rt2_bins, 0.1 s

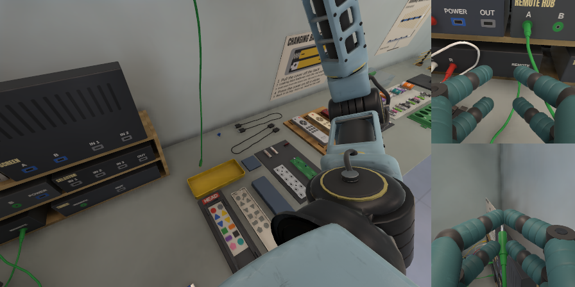R 420 -224 1392, 46 88 9, 89 -46 0, 0, tips 18 -5 131, 19 7 131, -19 10 132, -19 -10 131. L 471 298 918, 95 -8 -31, -9 -100 0, 19, tips 19 18 131, 19 -18 131, -19 -18 131, -19 18 131. Base. Head -40 46. Camera 114 -52 1360, 53 -45 -72, -64 -77 0

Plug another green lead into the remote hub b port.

0 128 139 128 128 128 128 255 128 128 128 128 128 128 128 128 128 128 128 128 128 128 128 128 128 128 212 128 128 128 128 128 128 128 128 128 128 128 128 128 128 128 128 128
